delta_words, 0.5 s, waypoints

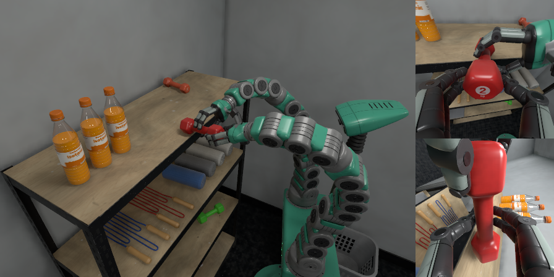R -25 522 830, -67 35 -66, -34 -93 -15, 24, tips 0 -22 146, 12 19 147, -12 20 147. L 29 515 787, -69 44 58, 64 0 76, 51, tips 0 33 145, 12 -37 146, -12 -31 147. Camera 2061, 0 56 83, 100 0 0

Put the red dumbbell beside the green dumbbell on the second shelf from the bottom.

R up 6 close 19t500533483i500478490m500477490 L up 2 tipaway 0 close 15t500470490i500525494m500524493
